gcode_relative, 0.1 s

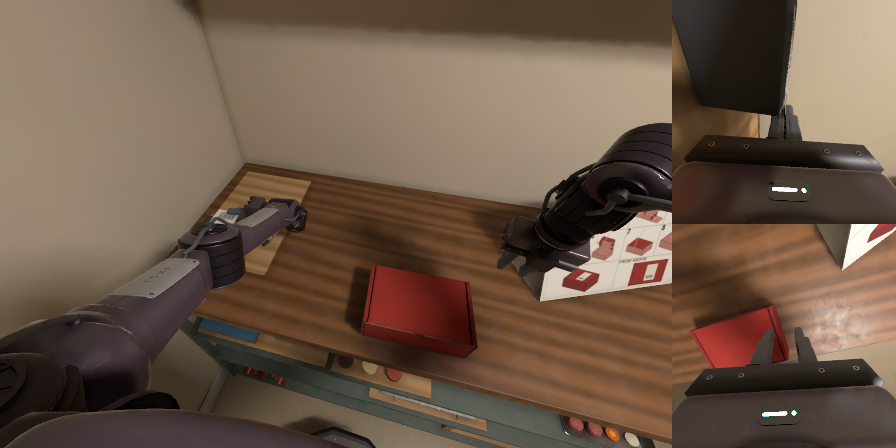R 519 -234 1082, 18 1 -98, -15 -99 -4, 30. L 612 491 946, -4 99 -11, -1 11 99, 1. Base. Head 16 47. Camera 134 21 1531, 65 19 -73, 27 -96 0

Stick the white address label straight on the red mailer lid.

T2 G91 G1 X0.5 Y0.3 Z2.2 A0.0 B0.0 C0.0 S0.0
